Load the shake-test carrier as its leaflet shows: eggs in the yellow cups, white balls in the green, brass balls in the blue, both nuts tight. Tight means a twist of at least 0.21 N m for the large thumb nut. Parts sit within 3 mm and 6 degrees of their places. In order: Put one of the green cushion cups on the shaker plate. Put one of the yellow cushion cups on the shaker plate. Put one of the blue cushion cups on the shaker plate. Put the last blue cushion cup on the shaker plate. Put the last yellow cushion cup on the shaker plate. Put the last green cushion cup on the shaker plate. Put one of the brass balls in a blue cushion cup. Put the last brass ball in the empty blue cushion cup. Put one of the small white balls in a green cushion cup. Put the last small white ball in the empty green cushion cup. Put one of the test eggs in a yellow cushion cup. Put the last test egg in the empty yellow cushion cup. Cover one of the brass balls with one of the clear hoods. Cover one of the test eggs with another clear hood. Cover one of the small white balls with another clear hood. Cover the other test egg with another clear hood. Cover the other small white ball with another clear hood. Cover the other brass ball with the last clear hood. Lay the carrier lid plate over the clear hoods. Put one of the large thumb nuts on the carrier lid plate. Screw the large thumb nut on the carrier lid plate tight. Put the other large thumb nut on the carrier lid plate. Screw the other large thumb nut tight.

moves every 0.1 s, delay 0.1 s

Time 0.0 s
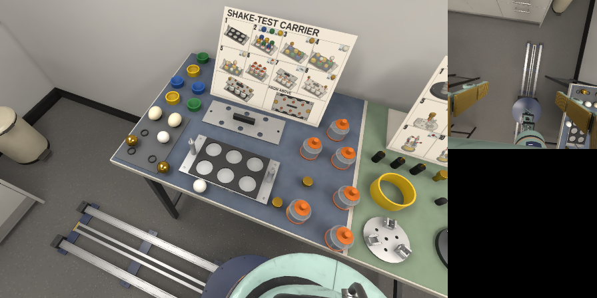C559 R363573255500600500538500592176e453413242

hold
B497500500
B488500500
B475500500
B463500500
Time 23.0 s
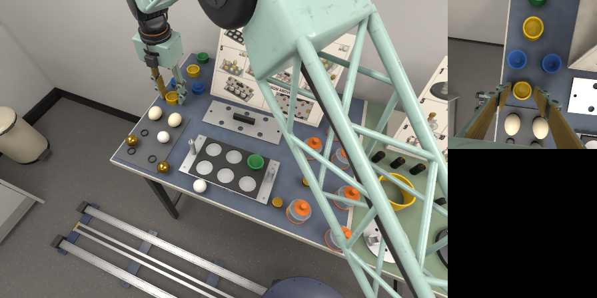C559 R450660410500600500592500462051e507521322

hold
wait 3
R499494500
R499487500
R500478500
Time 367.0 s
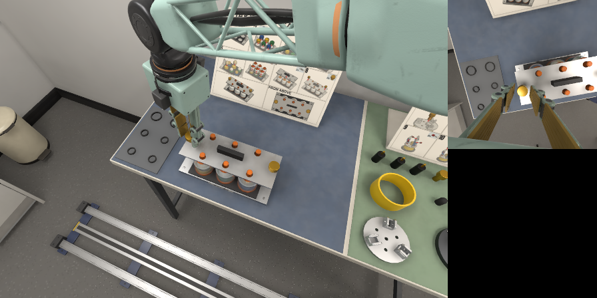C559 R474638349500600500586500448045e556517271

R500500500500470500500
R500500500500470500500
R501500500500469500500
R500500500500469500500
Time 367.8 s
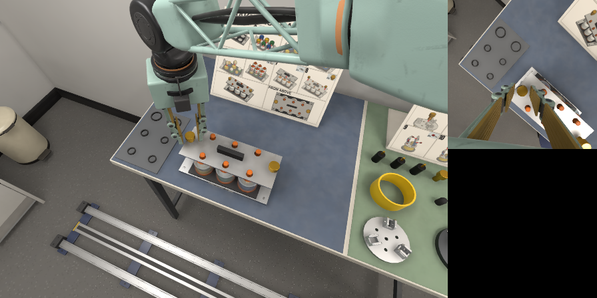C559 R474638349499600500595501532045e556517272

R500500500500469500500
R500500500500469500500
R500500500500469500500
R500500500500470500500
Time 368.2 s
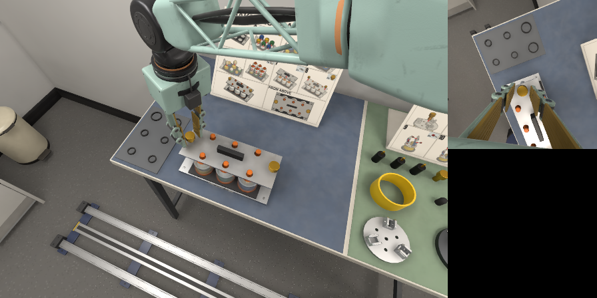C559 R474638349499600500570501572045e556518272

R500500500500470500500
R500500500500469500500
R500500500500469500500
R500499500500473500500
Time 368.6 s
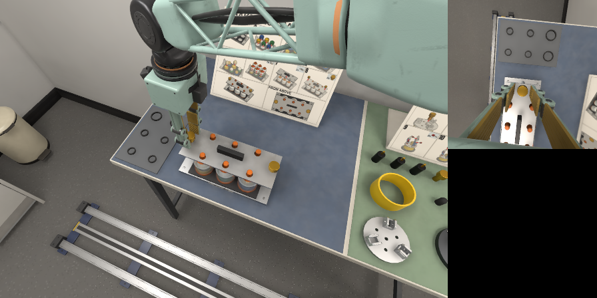C559 R474638349499600499530501595045e556518272

R499500501500485500500
hold
hold
hold
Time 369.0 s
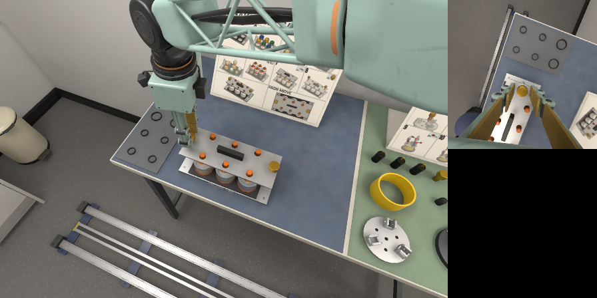C559 R474638349500600499518501598045e556518272

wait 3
R501500500500500500460
R501500500500500500460
R500500500500500500460
R499500500500500500460
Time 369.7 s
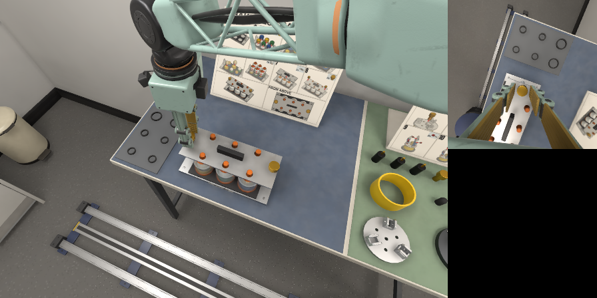C559 R474638349500600499518501598029e556518272

R500500500500500500470
R500500500
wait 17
R500500500500504500500
R500500500500518500500
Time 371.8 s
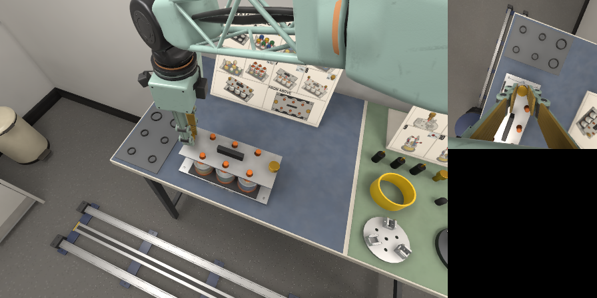C559 R474638349500600499518501598028e556518272

R500500500500531500500
R500500500500536500500
R500500500500536500500
R500500500500536500500
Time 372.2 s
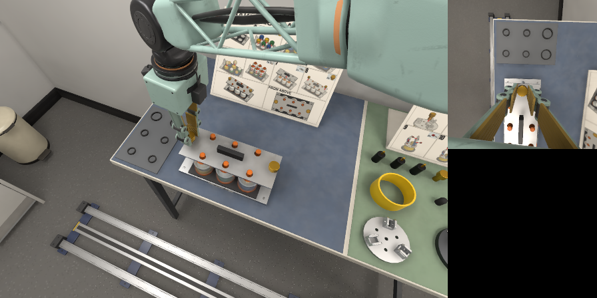C559 R474638349499600500564501577028e556518272

R500500500500536500500
R500500500500536500500
R500500500500536500500
R500500500500536500500
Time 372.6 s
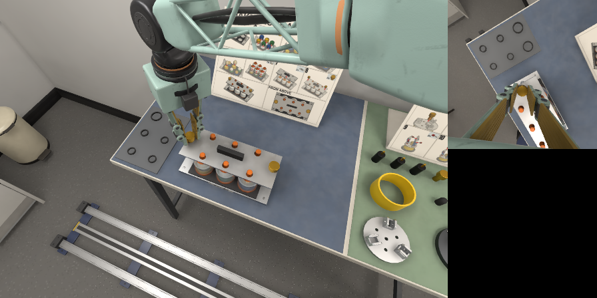C559 R474638349499600500595501532028e556517272

R500500500500536500500
R500500500500536500500
R500500500500536500500
R500500500500536500500
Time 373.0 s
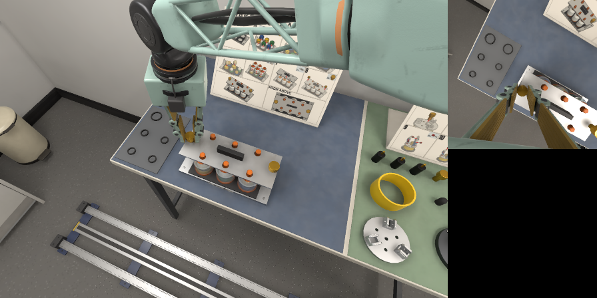C559 R474638349499600501599501485028e556517271

R500500500500536500500
R500500500499536500500
R500500500500536500500
R500500500500536500500
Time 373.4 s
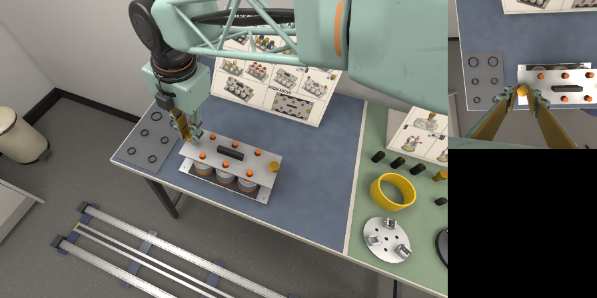C559 R474638349500600500572500431028e556517271

R500500500500536500500
R500500500500536500500
R500500499500536500500
R500500499500536500500
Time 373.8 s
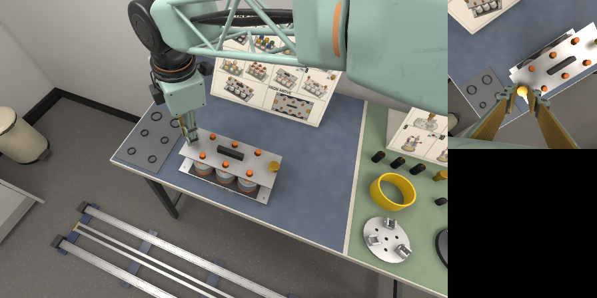C559 R474638349500600501526500404028e556518271

R500500500500536500500
R500500500500533500500
R500500500500519500500
R500500500500506500500
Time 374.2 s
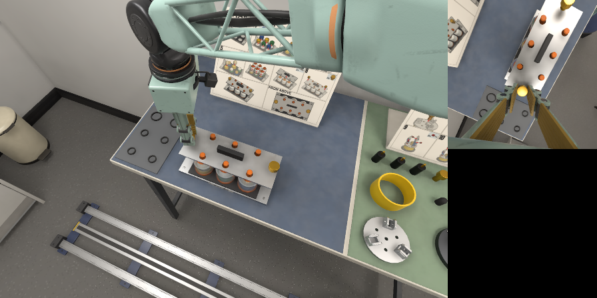C559 R474638349500600500483500401028e556518271

hold
hold
R500500500500500500516
hold
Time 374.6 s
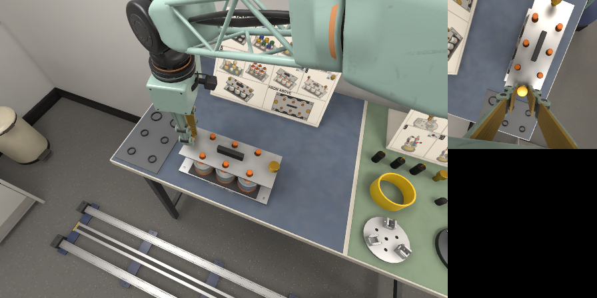C559 R474638349500600500482501402028e556518271

hold
hold
hold
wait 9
R500500500500497500500
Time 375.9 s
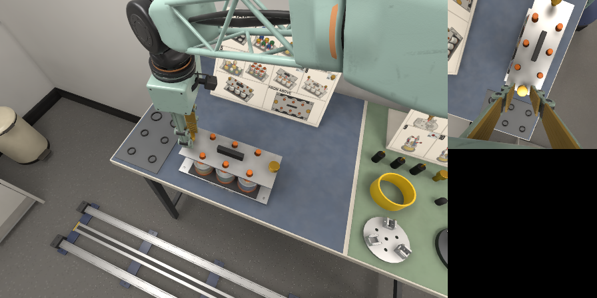C559 R474638349500600500483501402045e556518271

R500500500500486500500
R500500500500475500500
R500500500500470500500
R500500500500469500500
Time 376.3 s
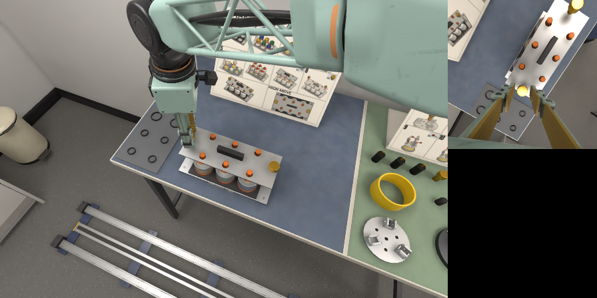C559 R474638349500600501519501402045e556518271

R500500500500469500500
R500500500500469500500
R500500500500469500500
R501500500500469500500
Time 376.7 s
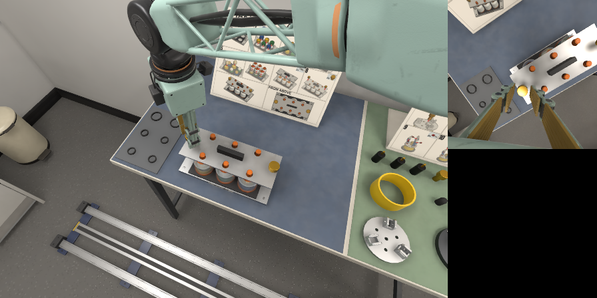C559 R474638349500600501557501418045e556518271

R501500500500470500500
R500500500500470500500
R499500500500469500500
R500500500500469500500
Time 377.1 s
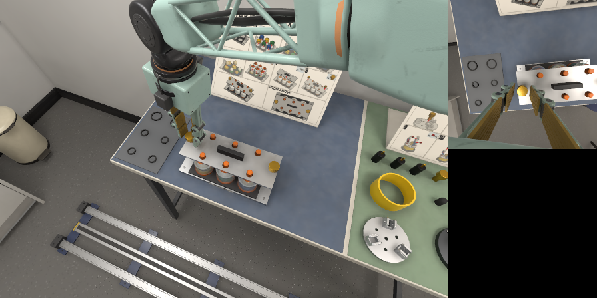C559 R474638349499600501590501457045e556517271

R500500500500469500500
R500500500500470500500
R500500500500470500500
R500500500500469500500
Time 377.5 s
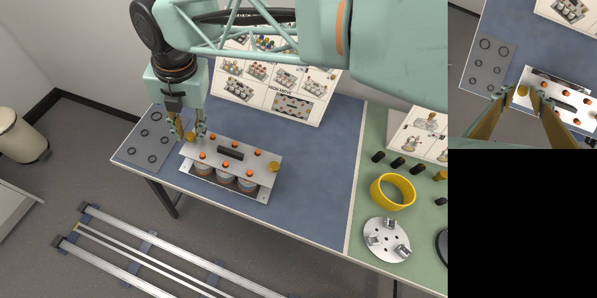C559 R474638349499600500600501502045e556517271

R500500500500469500500
R500500500500469500500
R500501500500470500500
R500500500500470500500
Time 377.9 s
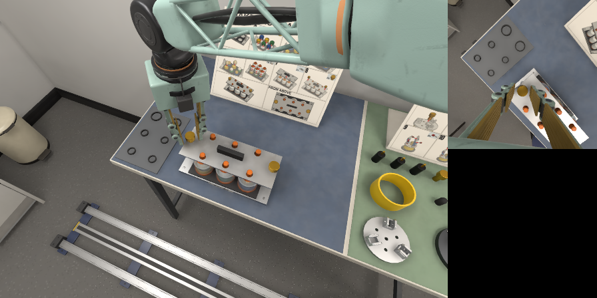C559 R474638349499600500591501542045e557517272

R500500500500469500500
R501500500500469500500
R501500500500470500500
R500500500500470500500
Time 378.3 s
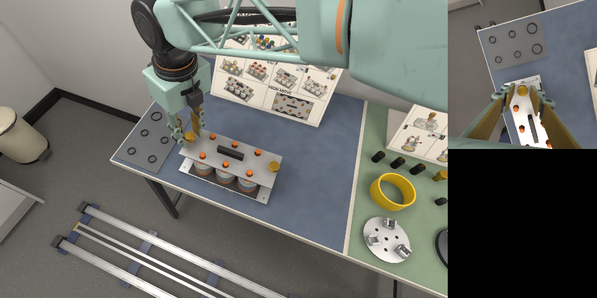C559 R474638349499600500563501578045e557517272

R500500500500469500500
R500500500500469500500
R500500500500472500500
R500500500500484500500
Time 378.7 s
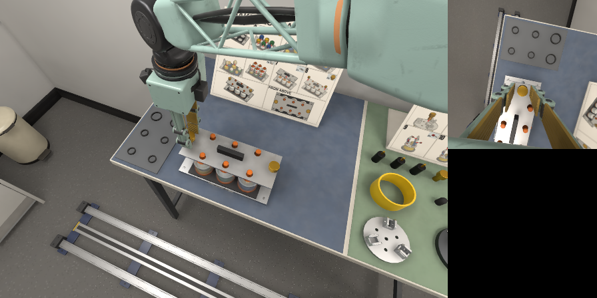C559 R474638349499600499519501598045e556518272

R499500501500495500500
hold
R500500500
hold
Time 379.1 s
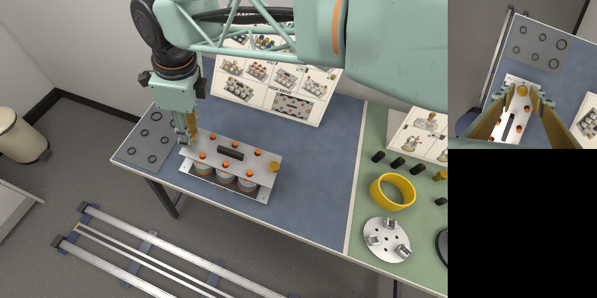C559 R474638349499600499517501598045e556518272

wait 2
R500500500500500500460
R500500500500500500460
R500500500500500500460
R500500500500500500460
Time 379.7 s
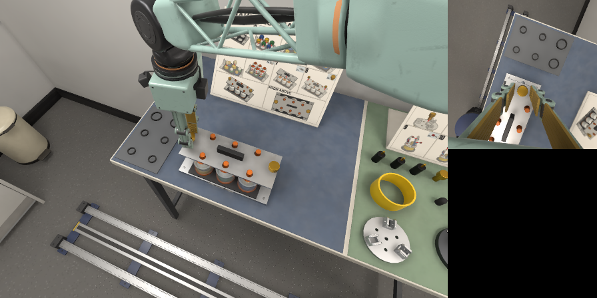C559 R474638349499600499518501598038e556518272

R500500500500500500469
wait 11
R500500500
hold
hold
hold
hold
hold
hold
R500500500500504500500
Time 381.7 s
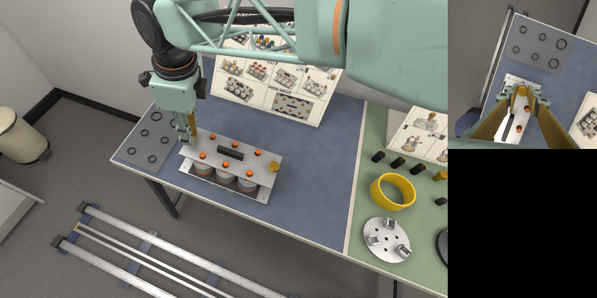C559 R474638349499600499518501598028e556518272

R500500500500517500500
R500500500500530500500
R500500500500535500500
R500500500500536500500
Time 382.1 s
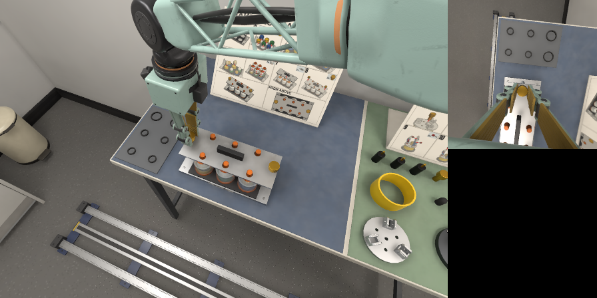C559 R474638349499600500552501585028e557518272

R500500500500536500500
R500500500500536500500
R500500500499536500500
R500500500499536500500
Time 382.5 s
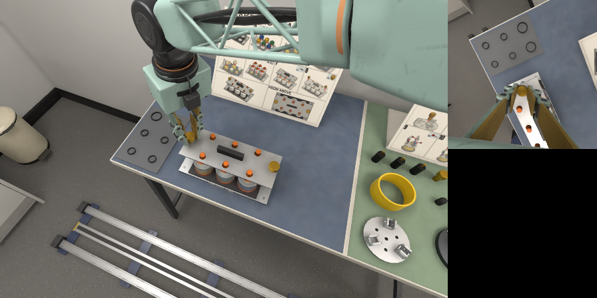C559 R474638349499600500589501546028e557517272

R500500500500536500500
R500500500500536500500
R500500500500536500500
R500500500500536500500
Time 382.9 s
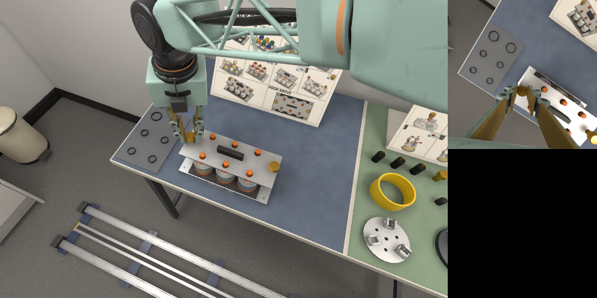C559 R474638349499600500600501493028e556517271

R500500500500536500500
R500500500500536500500
R500500500500536500500
R500500500500536500500
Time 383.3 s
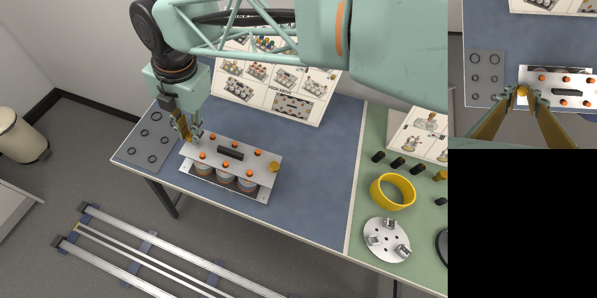C559 R474638349500600501578501437028e556517271

R500500500500536500500
R500500500500536500500
R500500500500536500500
R500500500500536500500
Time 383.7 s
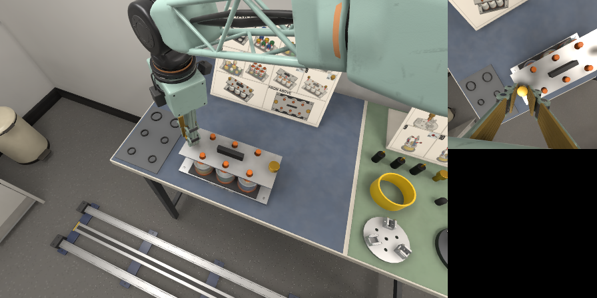C559 R474638349500600501540501409028e556517271

R500500500500536500500
R500500500500536500500
R500500500500534500500
R500500500500521500500
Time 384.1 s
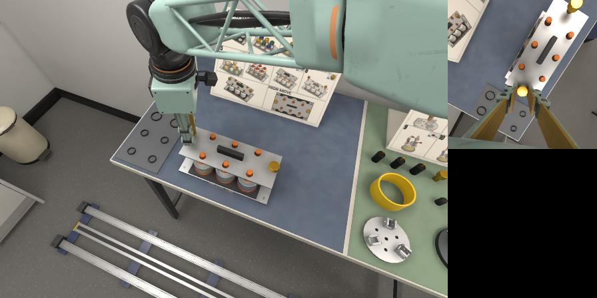C559 R474638349501600501488501401028e556518271

hold
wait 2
R500500500500500500516
hold
hold
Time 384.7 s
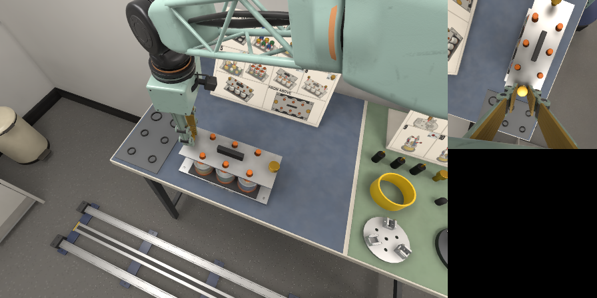C559 R474638349501600501482501402028e555518271

hold
hold
hold
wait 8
R500500500500493500500
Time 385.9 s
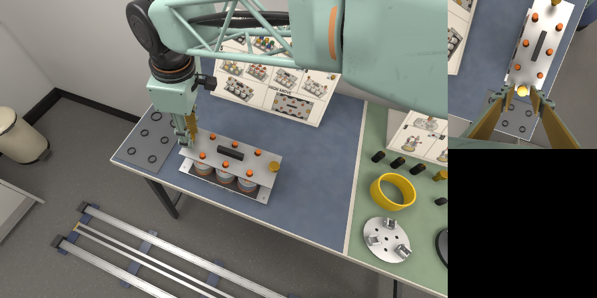C559 R474638349501600501482501402045e555518271

R500500500500481500500
R500500500500472500500
R500500500500469500500
R500500500500469500500
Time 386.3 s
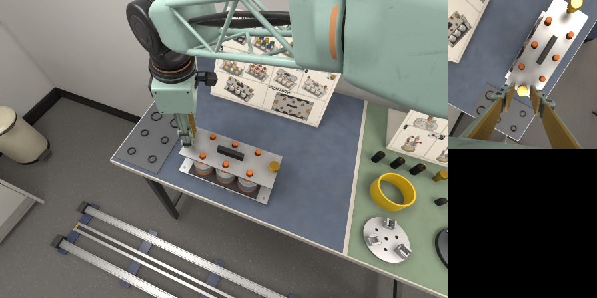C559 R474638349500600501518501402045e556518271

R500500500500469500500
R500500500500469500500
R500500500500470500500
R501500500500470500500
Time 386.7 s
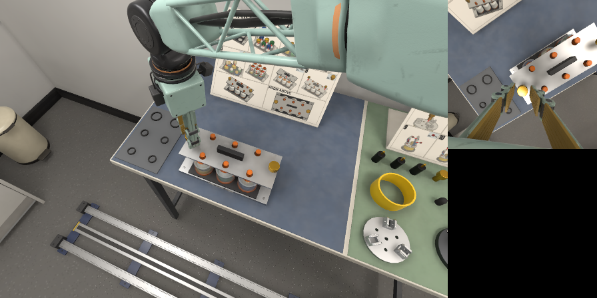C559 R474638349500600501560501420045e556517271

R500500500500469500500
R500500500500469500500
R499500500500470500500
R500500501500469500500
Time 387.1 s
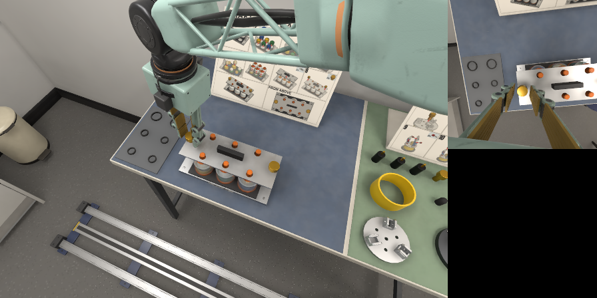C559 R474638349499600501590501456045e556517271

R500500501500469500500
R500500500500469500500
R500500500500470501500
R500500500500470500500
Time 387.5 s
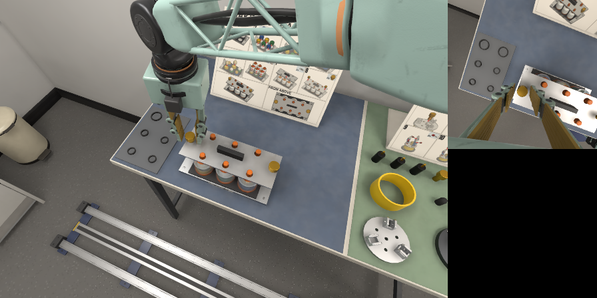C559 R474638349499600501600501496045e557517271

R500500500500469500500
R499500500500469500500
R501500501500470500500
R501500500500470500500
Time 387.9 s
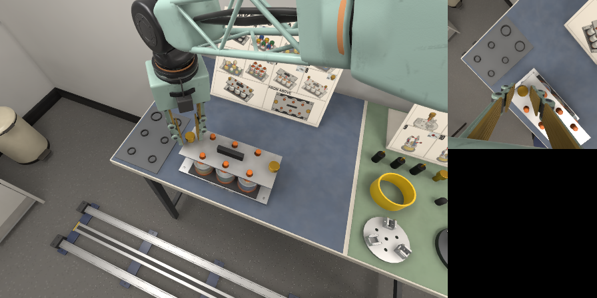C559 R474638349498600500591501541045e557517272

R501501500500469500500
R500500500500469500500
R500500501500469500500
R500500500500469500500
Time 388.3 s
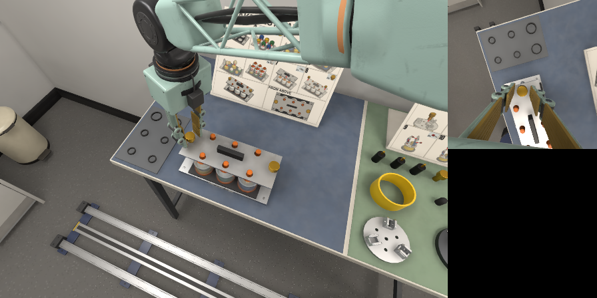C559 R474638349498600499559501581045e557518272

R500500500500470500500
R500500499500470500500
R500500499500476500500
R500500500500488500500
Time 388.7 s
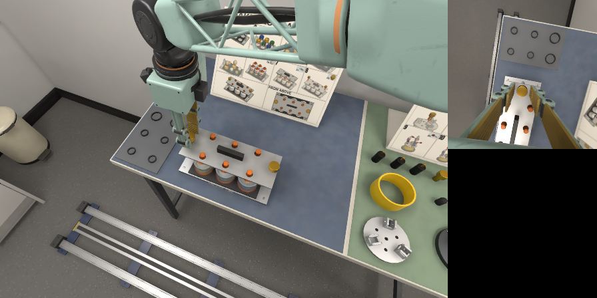C559 R474638349499600499520501598045e557518272

hold
hold
hold
hold
hold
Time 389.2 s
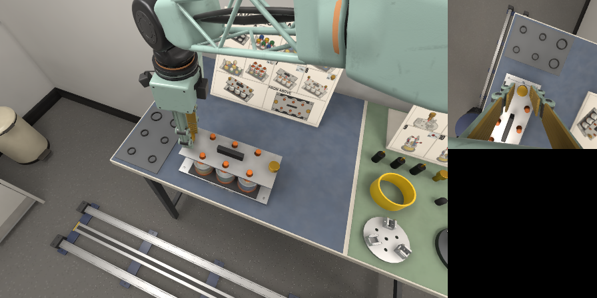C559 R474638349499600499518501598045e556518273

hold
R500500500500500500460
R500500500500500500460
R500500500500500500460
R500500500500500500461
hold
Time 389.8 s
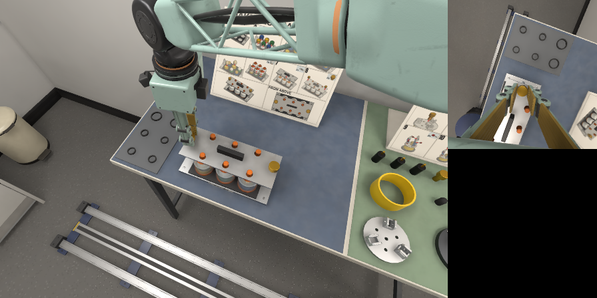C559 R474638349499600499518501598029e556518273

hold
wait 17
R500500500500508500500
R500500500500523500500
R500500500500533500500
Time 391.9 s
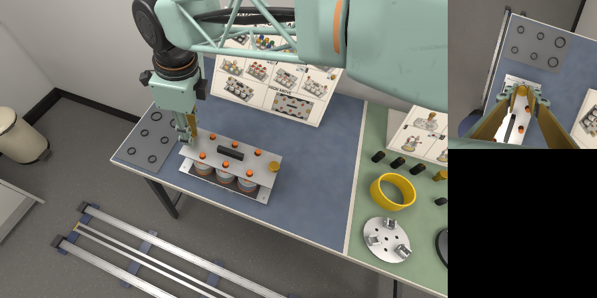C559 R474638349499600499539501592028e557518272

R500500500500536500500
R500500500500536500500
R500500500500536500500
R500500500500536500500
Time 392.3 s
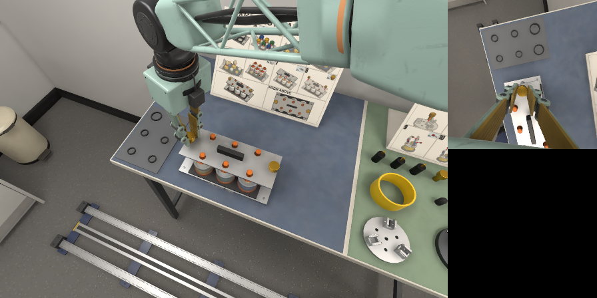C559 R474638349498600500577501564028e557517272

R500500500500536500500
R500500500499536500500
R500500500499536500500
R500500500500536500500
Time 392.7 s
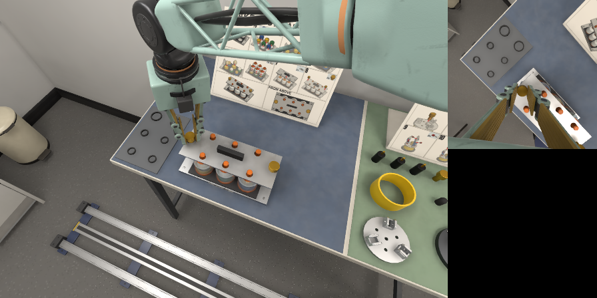C559 R474638349499600500599501515028e557517272

R500500499500536500500
R500500499500536500500
R500500500499536500500
R500500500499536500500
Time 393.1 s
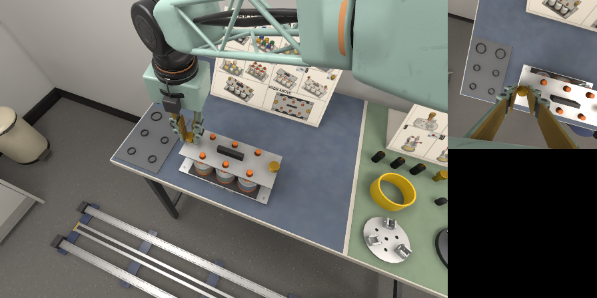C559 R474638349499600501589501455028e557517271

R500500500500536500500
R500500500500536500500
R499500500500536500500
R500500500500536500500
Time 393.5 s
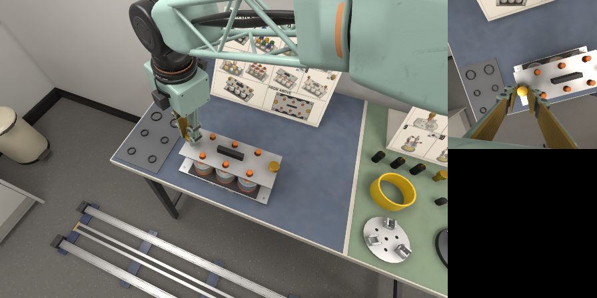C559 R474638349500600501554501416028e556517271

R500500500500536500500
R500500500500536500500
R500500500500536500500
R500500500500536500500
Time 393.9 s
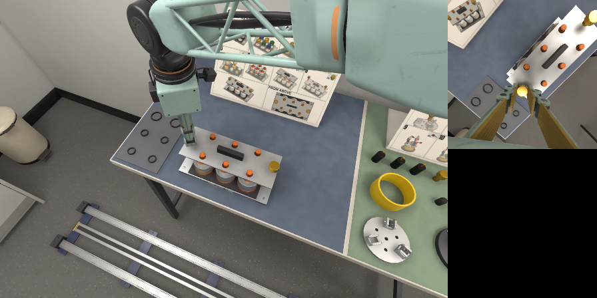C559 R474638349500600501509501400028e556518271

R500500500500529500500
R500500500500515500500
hold
hold
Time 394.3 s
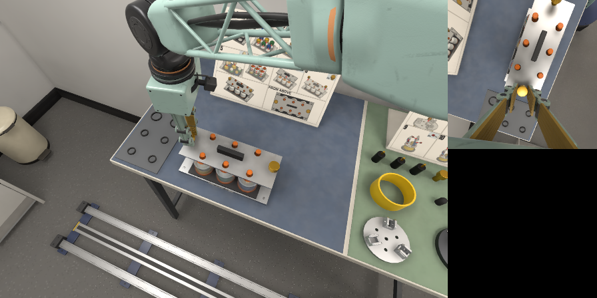C559 R474638349501600501482501402028e555518271

R500500500500500500516
hold
hold
hold
